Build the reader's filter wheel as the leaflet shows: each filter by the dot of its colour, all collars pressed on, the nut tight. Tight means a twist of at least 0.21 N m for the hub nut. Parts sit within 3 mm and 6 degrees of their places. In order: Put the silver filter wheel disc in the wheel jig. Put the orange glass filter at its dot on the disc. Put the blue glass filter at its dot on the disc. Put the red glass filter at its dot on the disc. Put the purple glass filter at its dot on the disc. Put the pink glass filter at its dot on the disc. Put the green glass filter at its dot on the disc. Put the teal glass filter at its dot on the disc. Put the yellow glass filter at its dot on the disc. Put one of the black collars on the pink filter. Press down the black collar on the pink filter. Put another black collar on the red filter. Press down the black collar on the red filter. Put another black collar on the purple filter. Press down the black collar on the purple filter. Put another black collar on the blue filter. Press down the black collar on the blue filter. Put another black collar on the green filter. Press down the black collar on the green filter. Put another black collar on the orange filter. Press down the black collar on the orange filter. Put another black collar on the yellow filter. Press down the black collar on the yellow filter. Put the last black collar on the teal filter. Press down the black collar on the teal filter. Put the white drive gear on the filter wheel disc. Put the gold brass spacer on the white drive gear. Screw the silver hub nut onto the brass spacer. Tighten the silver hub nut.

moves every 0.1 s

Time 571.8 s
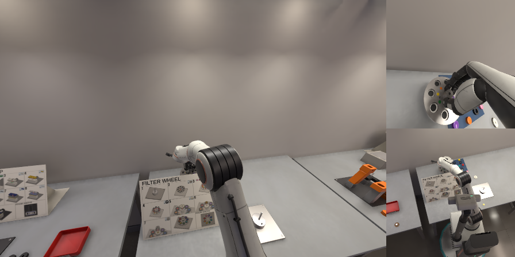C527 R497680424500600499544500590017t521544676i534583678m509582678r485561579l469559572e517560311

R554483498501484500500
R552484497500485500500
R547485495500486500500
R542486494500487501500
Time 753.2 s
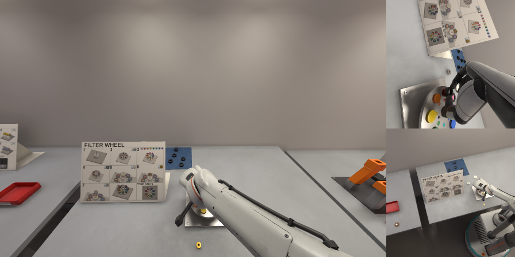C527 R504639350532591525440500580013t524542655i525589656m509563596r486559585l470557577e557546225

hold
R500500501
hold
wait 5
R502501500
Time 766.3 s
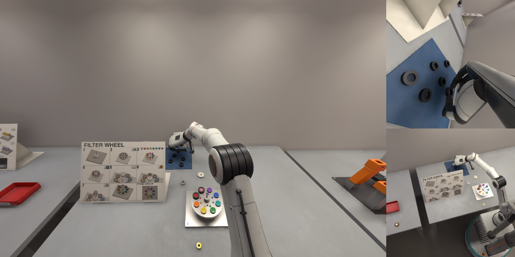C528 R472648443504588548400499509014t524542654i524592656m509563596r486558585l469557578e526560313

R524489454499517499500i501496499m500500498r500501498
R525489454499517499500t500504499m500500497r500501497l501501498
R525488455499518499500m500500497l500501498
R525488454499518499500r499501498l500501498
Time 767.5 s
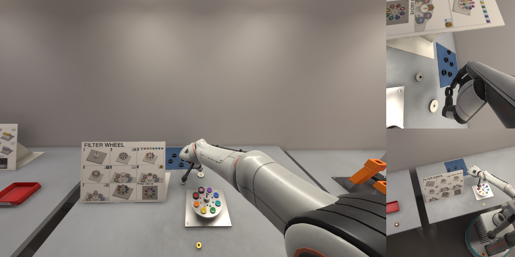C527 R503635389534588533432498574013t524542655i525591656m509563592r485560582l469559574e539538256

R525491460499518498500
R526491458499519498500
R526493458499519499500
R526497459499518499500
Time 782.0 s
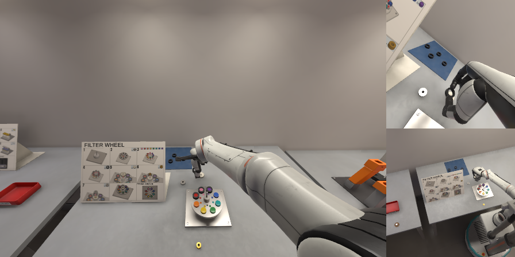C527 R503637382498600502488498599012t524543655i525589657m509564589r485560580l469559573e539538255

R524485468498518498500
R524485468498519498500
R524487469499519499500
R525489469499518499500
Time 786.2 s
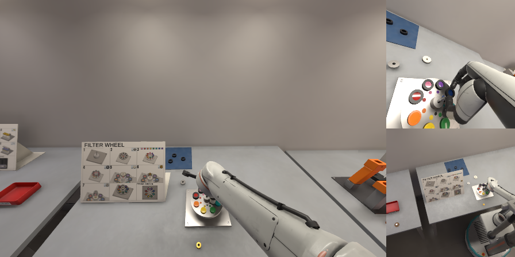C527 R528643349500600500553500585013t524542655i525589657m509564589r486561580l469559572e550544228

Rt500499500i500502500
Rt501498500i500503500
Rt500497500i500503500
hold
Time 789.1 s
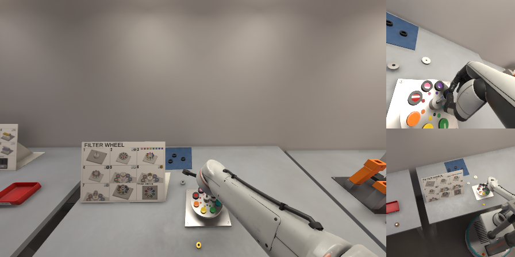C527 R528641350500600500553500585000t524552655i527574656m509562605r486557594l470556585e550544227

R501514499t500504500
R500515498t500504501
R501515498
R501516498i500500502
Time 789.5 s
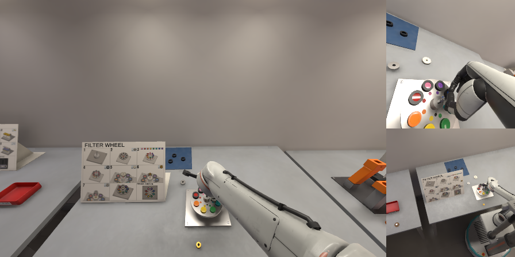C527 R528642350499600501553499585000t524555653i527574655m509562605r486557594l470556585e550544228

hold
hold
R501509499
R501503499
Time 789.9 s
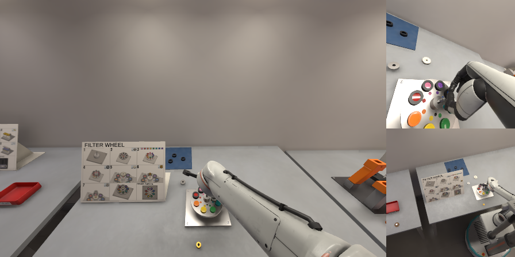C527 R528642350499600501553500585000t524555654i527574656m509562605r486557594l470556585e550544227

R501498499t501503499i500497499m500500499r500500498l500500499
R501492499t502506497i501494497m500500497r500500497l500500497
R500485501t501500498i500501498m500500498l500500498
R498480503500498500500t500488502i498514500m500500501r499500500l501500500
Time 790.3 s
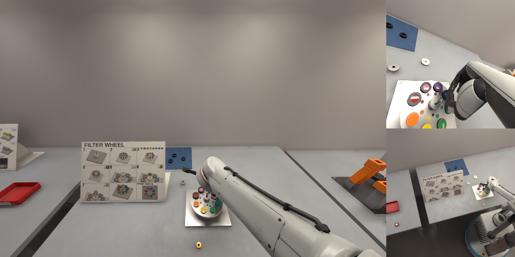C527 R528637350500600500553500585000t525556654i527574655m509562603r486557592l470556583e550545226

R493477508500494500500t499482502i497517500r500500502l501500502
R488475513500491500500t499482503i497518501m500500502
R483481519500487500500i498512501l500500501
R480490523500483500500t500496500i499507501
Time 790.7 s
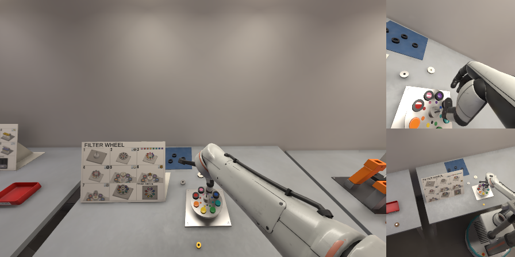C527 R522628356501600500538500593020t524537657i524595656m509562605r486557594l470555584e550544228

R478497525500481500500t500499498
R477501526500481501500t500500498
R477504525501482502500
R476505526501481502500
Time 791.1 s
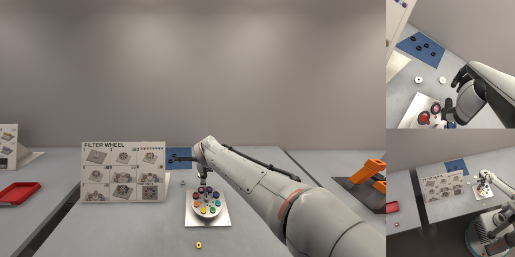C527 R511629368501600499509501600021t524536655i524596657m509562605r486557594l470555584e545540238

R476507526501481501500
R477509526502482501500
R476510526502481502500
R477510525501481502500
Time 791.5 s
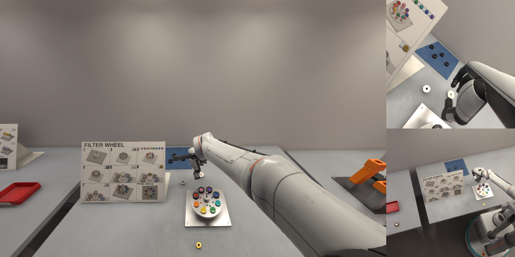C527 R500633379502600499480501598021t524536655i524596657m509562605r486557594l470555584e540538251

R477511526501481502500
R477512526501482502500
R477512526501482502500
R476513526501481502500
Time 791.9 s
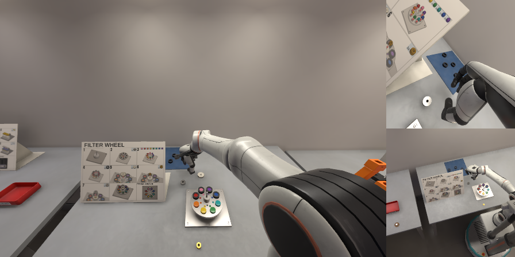C527 R489639391502600499453502588021t524536655i524596657m509562605r486557594l470555584e536539268

R477513525501481502500
R477512525501482502500
R477512525501482503500
R476512526501481502500
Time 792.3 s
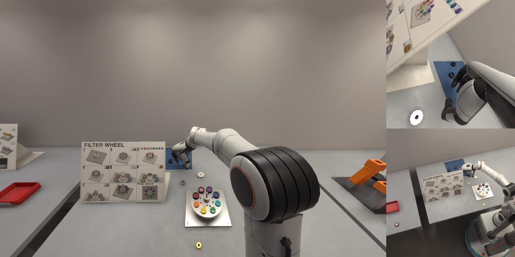C527 R480644401502600500432501573021t524536655i524597657m509562605r486557594l470555584e531543286

R477511526501481502500
R477510525500482502500
R477509525500482502500
R477508525500482502500
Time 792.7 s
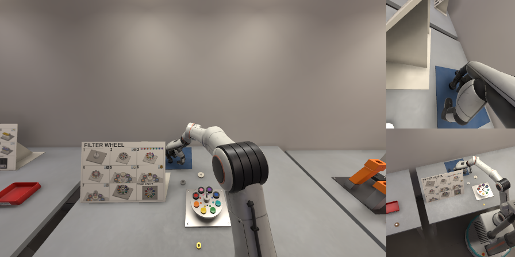C527 R468649413501600500412501547021t524536655i524596657m509562605r486557594l470555584e526553304

R479506523500483502500
R481505520501485502500
R486503515501489502500
R492502509500493501500
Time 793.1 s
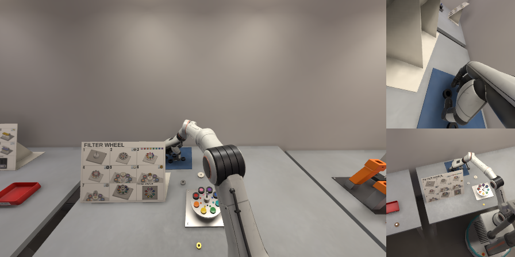C528 R460651421501600500404501528021t524536655i524597657m509562605r486557594l470555584e522565318

R497500504
hold
R501499499
hold
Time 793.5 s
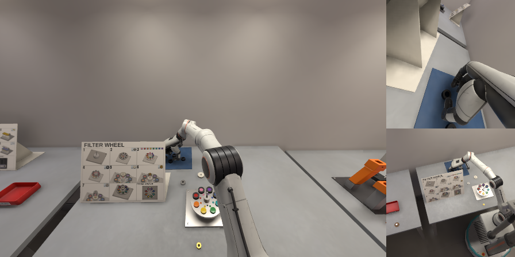C527 R460651422500600500404500527021t524536655i524597657m509562605r486557594l470555584e521567320

hold
hold
hold
hold
R501498498
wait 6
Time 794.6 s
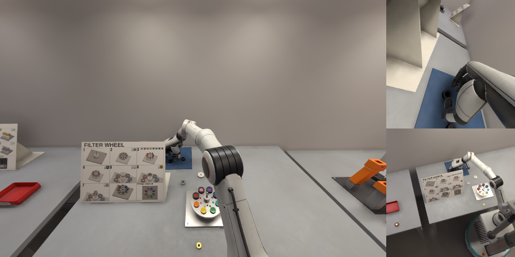C527 R460651422500600500404500527021t524536655i524597657m509562605r486557594l470555584e521567320

R501501498
R501503497
R501506498
R501508499
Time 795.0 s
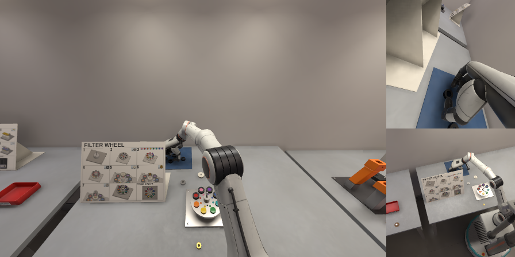C527 R460654421500600500404500527021t524536655i524597657m509562605r486557594l470555584e521567320

R501508499
R501505499
R501503499
hold
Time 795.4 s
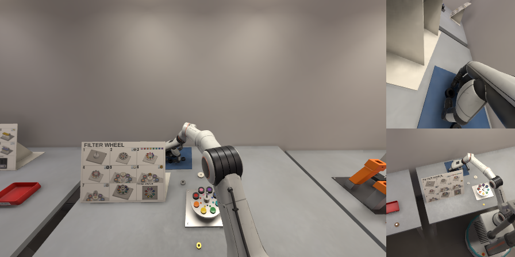C527 R460656421500600500404500527021t524536655i524596656m509562605r486557594l470555584e521567320

hold
Rt500503500i500497500
Rt501506500i501495500
Rt501505500
Ri501495500
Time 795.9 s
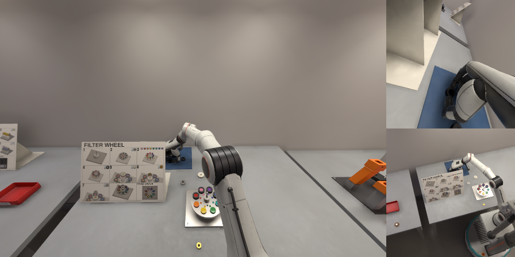C527 R460656421500600500404500527014t524542655i525592656m509562605r486557594l470555584e521567320

Rt500501500i500496500
Rt500501500i500496500
Rt500498500i500499500
Rt500501499i500498499m500500497r500500497l501500498
Rt500502498i500497498m500499495r500500496l501501496
R501498499r500500496
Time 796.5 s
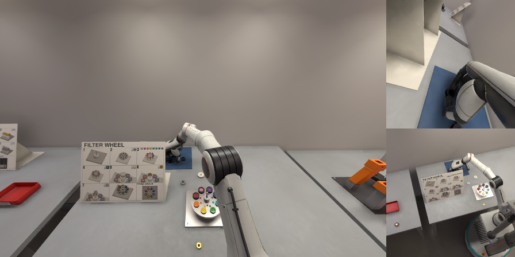C527 R460656421500600500404500527013t524541654i525590656m509562604r486557592l470556583e521567320

R501495499t500504499i500496499m500500495r500500496l501501496
R501492499m500500495r500500496l501501497
R501490499r500500496l501501497
R501490499i501496499m500500496r500501496l500501497
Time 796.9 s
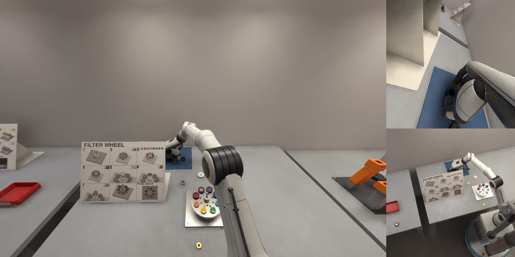C527 R460654421500600500404500527012t524542654i525589656m509561596r486557587l470557578e521567320

R501491499m500500496r500501496l500500497
R501494499m500500496r499501496l500501497
Ri500496499m500501496r499501496l500501497
hold
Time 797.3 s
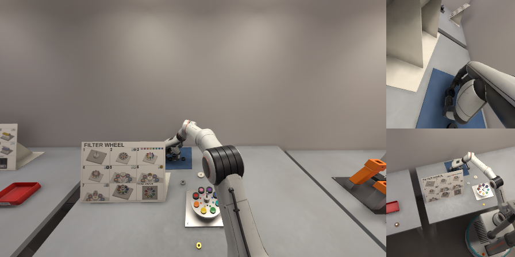C527 R460652421500600500404500527012t524542654i525589656m509562591r486558582l470558574e522566319

Rt501504499m500502498r500502498l500501498
hold
R506497496
R514494491m500501499r499502499
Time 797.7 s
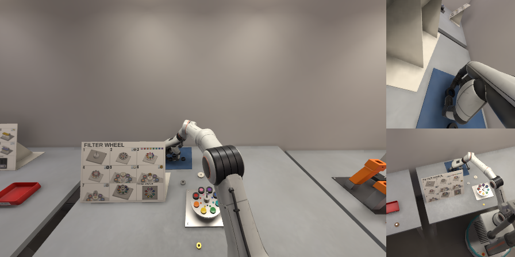C528 R461651420500600500404500527013t525542654i525589656m509563589r486560580l469559572e522566319

R524490485
R532487479500501500500
R537485474500502500500
R539484470
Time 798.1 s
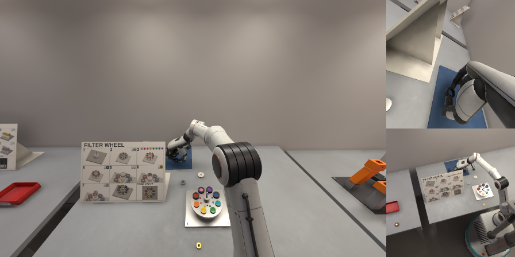C527 R474647412500600501404499529013t525542654i525589656m509564589r485561579l469559572e528556309

R539484468499501500500
R538484466498502500500
R537483464
R534483463498501499500
